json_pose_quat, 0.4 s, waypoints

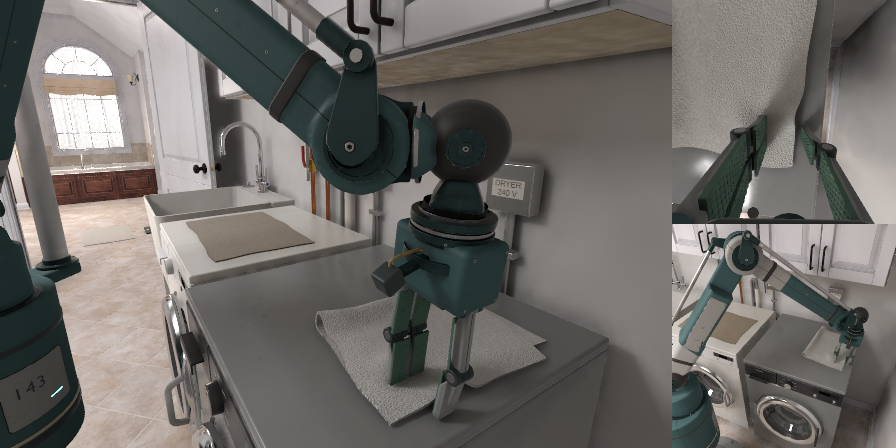R 885 -42 879, -8 8 -99, 70 -71 -11, 58. Camera 872 -458 1200, -23 94 -26, 97 24 -1
{"arm": {"position": [0.885, -0.042, 0.879], "rotation": [0.052, -0.924, -0.378, 0.022], "gripper": 0.058}}

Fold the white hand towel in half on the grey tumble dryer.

{"arm": {"position": [0.881, -0.038, 0.878], "rotation": [0.071, -0.923, -0.377, 0.027], "gripper": 0.039}}
